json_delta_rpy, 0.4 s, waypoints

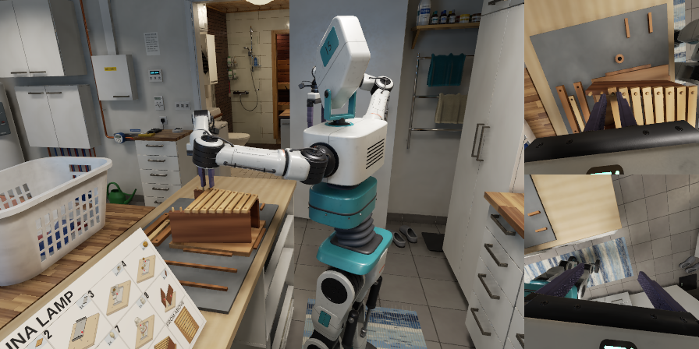R 349 -369 322, 0 0 -100, 0 -100 0, 128. L 503 249 187, 0 0 -100, -94 -34 0, 24. Base. Camera -419 1098 647, 57 -75 -33, -80 -60 -3

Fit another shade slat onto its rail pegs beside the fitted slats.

{"right": {"position": {"x": 0.0, "y": 0.2, "z": 0.1}}, "left": {"position": {"x": 15.2, "y": 58.3, "z": 2.7}, "rotation": {"roll": -0.1, "pitch": 0.0, "yaw": -37.9}, "grip": 0.21}}
